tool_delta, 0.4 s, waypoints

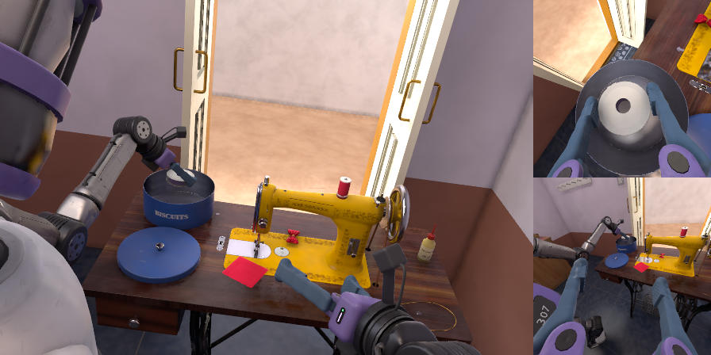R 118 405 464, -42 25 87, 86 40 30, 100. L -159 633 1108, 52 74 43, 63 0 -77, 73. Camera 753, 6 49 87, 99 -12 0

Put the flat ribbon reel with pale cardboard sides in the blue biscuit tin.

R500500500 L473502557500500500491
